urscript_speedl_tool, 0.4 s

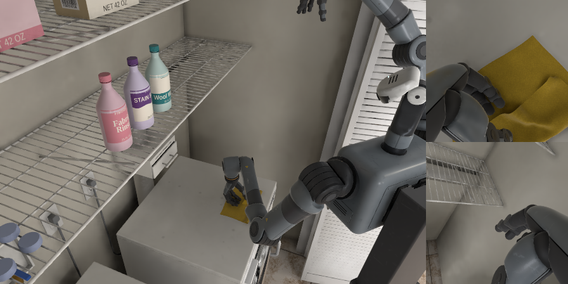R 350 263 1144, 0 100 0, -38 0 92, 96, tips 17 -13 122, 29 106 124, 6 107 125, -18 107 121. L 143 1068 1030, 64 74 -22, 66 -67 -33, 31, tips 17 -23 123, 26 -71 125, 6 -71 124, -15 -70 121. Camera 1955, 0 58 81, 100 -1 0

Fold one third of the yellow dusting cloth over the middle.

speedl(in_tool([0.000, 0.000, 0.000, 0.00, 0.00, 0.00]), a=5) # right
rq_move(0) # right
set_thumb([0.000, 0.000, 0.000]) # right
set_index([0.000, 0.000, 0.000]) # right
set_middle([0.000, 0.000, 0.000]) # right
set_ring([0.000, 0.000, 0.000]) # right
speedl(in_tool([0.002, 0.013, -0.040, 0.10, 0.05, -0.14]), a=5) # left
rq_move(30) # left
set_thumb([0.000, 0.055, 0.001]) # left
set_index([0.007, -0.056, 0.000]) # left
set_middle([0.000, -0.056, 0.000]) # left
set_ring([-0.006, -0.058, 0.002]) # left
